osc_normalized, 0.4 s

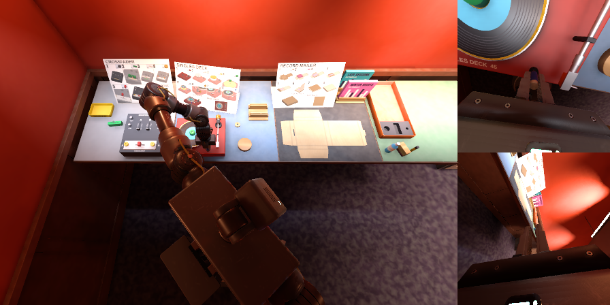R 222 -174 154, 91 41 -6, 6 2 100, 10. L 273 481 99, 0 0 -100, 76 -65 0, 15. Base. Camera 17 -36 1273, 26 32 -91, 76 -65 -1

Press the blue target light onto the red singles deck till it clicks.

[0.000, 0.000, 0.000, 0.000, 0.000, 0.000, 0.82, 0.007, -0.010, -0.059, 0.000, 0.000, 0.000, 1.00, 0.000, 0.000, 0.000]
